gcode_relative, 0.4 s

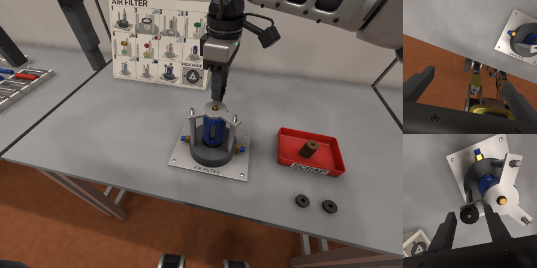R 470 -7 181, -1 0 -100, -96 27 1, 45. L 331 229 314, 0 0 -100, 0 -100 0, 110. Base. Head 5 50. Camera 117 7 427, 64 6 -77, 9 -100 0

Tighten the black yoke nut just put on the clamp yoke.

T1 G91 G1 X0.0 Y0.1 Z0.0 A0.0 B0.0 C0.0 S35.8
